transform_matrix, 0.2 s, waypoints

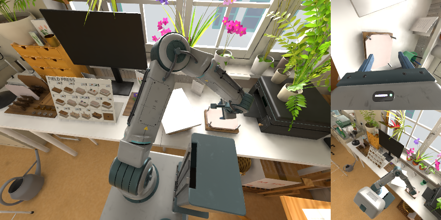R -304 -414 185, 2 -48 -88, 21 -86 47, 72. Base. Head -80 53. Camera -64 77 774, 10 -60 -79, -99 -17 0
matrix: 0.976 0.215 0.021 -0.304 0.198 -0.856 -0.478 -0.414 -0.085 0.471 -0.878 0.185; gripper: 0.072
base: 0.000 0.000 0.000
head: -1.400 0.919

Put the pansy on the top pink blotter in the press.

matrix: 0.923 0.384 0.017 -0.242 0.356 -0.837 -0.416 -0.441 -0.145 0.390 -0.909 0.185
